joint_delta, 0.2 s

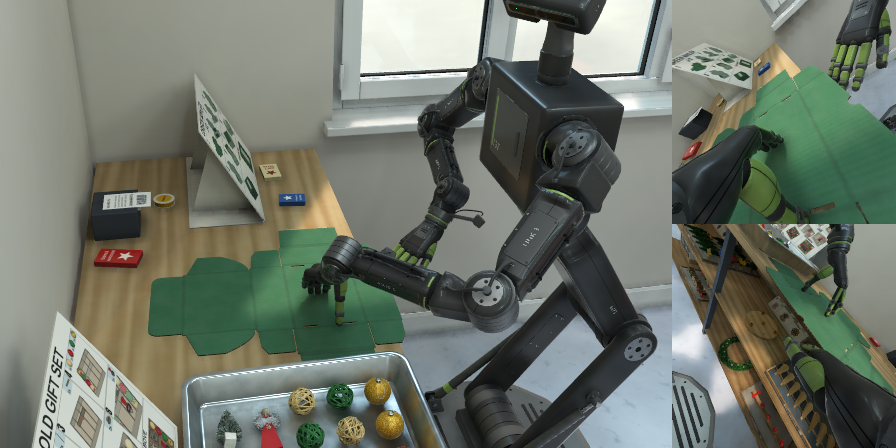R joints 14 52 -83 132 -16 -60 64, 230 -100 748, 5 3 -100, 85 52 6, 28, tips 56 104 74, 26 141 101, 4 153 102, -17 145 97, -39 121 88. L joints 48 30 -61 84 80 -61 -46, 478 62 815, 1 -2 -100, -12 99 -2, 96, tips 16 9 123, 21 -106 124, 4 -107 125, -13 -107 122, -28 -104 102. Torso joints 440. Base. Camera 737 1356 1791, -17 -84 -51, -98 19 2

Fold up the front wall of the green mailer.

R523490511486535505486501t500500499i500503496m500499500r500500501l500501498 L500498495494495496501490t500498500m501508502 B500500500
